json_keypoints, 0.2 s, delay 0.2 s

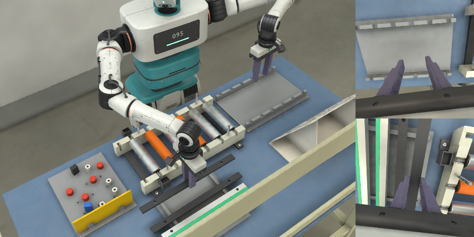R 602 -210 95, 0 0 -100, -100 -9 0, 24. L 331 296 159, 0 0 -100, 16 -99 0, 52. Base. Camera 1257 -589 1248, -60 31 -74, 48 88 -2
{"right": {"points": [601.6, -210.1, 214.5, 623.7, -207.9, 94.6, 579.5, -211.8, 94.5]}, "left": {"points": [330.8, 295.5, 278.7, 336.6, 260.0, 158.6, 325.0, 331.0, 158.7]}, "base": [0.0, 0.0, 0.000]}

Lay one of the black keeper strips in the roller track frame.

{"right": {"points": [580.6, -189.6, 230.3, 598.3, -187.9, 110.3, 563.6, -191.0, 110.2]}, "left": {"points": [330.8, 295.6, 278.7, 336.4, 260.4, 158.7, 324.8, 330.9, 158.7]}, "base": [-0.1, 0.0, 0.000]}
